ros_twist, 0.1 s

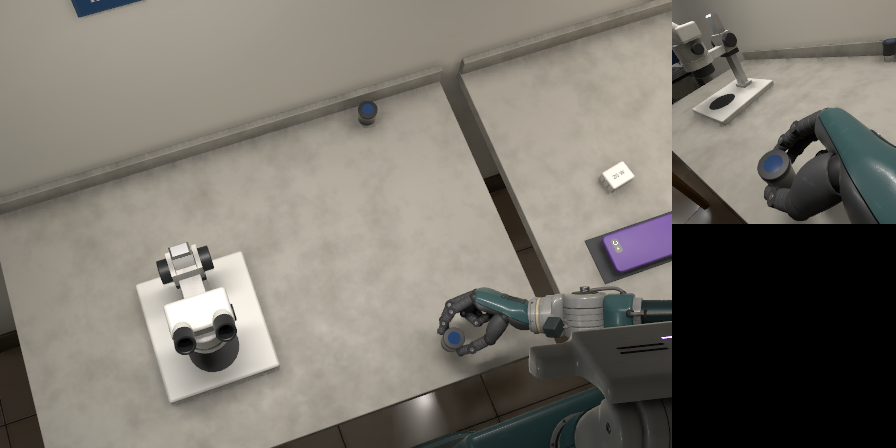R 298 -33 888, -21 78 -59, 95 30 6, 30, tips 15 22 124, 24 67 126, 6 67 125, -10 40 61, -21 39 55. Base. Camera 50 321 2373, 32 -15 -94, -35 -94 3

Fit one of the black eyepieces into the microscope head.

twist: {linear: {x: 0.002, y: 0.009, z: 0.010}, angular: {x: -0.02, y: -0.04, z: 0.00}}
gripper: {position: 0.015}
thumb: {thumb_x: 0.000, thumb_y: 0.000, thumb_z: 0.000}
index: {index_x: 0.000, index_y: 0.000, index_z: 0.000}
middle: {middle_x: 0.000, middle_y: 0.000, middle_z: 0.000}
ring: {ring_x: 0.001, ring_y: 0.004, ring_z: -0.015}
little: {little_x: 0.000, little_y: 0.000, little_z: 0.000}
cmd_vel: {linear: {x: 0.000, y: 0.000}, angular: {z: 0.00}}
